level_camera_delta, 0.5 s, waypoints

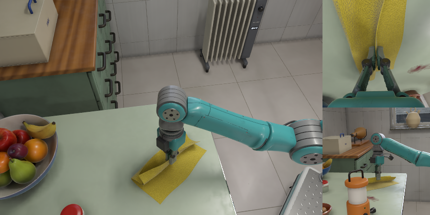R 14 738 383, -1 99 -14, 73 -9 -68, 2. Camera 1533, -2 78 62, 100 2 0

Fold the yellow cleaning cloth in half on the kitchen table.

R513516487499500499498
